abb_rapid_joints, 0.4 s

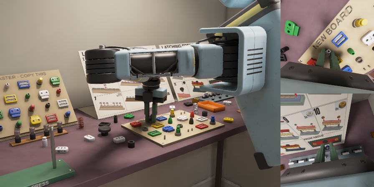R joints 130 74 -99 112 73 -66 42, 556 -398 115, 49 0 -87, 0 -100 0, 15. L joints 118 62 -97 132 82 -84 10, 388 256 26, 1 0 -100, -86 -50 -1, 16. Torso joints 353. Base. Camera -457 944 397, 77 -58 -24, -60 -80 0
T_ROB_R: MoveAbsJ [130.2,74.1,-98.6,112.4,73.1,-66.3,42.1], vmax, fine, tool0;
T_ROB_R: g_MoveTo 15.0;
T_ROB_L: MoveAbsJ [117.8,62.4,-96.7,131.7,82.3,-83.7,10.1], vmax, fine, tool0;
T_ROB_L: g_MoveTo 15.8;
Set_torso [352.6];
Set_base [0.0,0.0,0.0];

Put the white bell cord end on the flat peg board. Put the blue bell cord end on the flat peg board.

T_ROB_R: MoveAbsJ [130.2,74.1,-98.6,112.4,73.1,-66.4,42.1], vmax, fine, tool0;
T_ROB_R: g_MoveTo 9.0;
T_ROB_L: MoveAbsJ [117.9,68.2,-93.9,134.0,83.9,-79.3,6.4], vmax, fine, tool0;
T_ROB_L: g_MoveTo 9.0;
Set_base [-0.1,0.2,0.0];
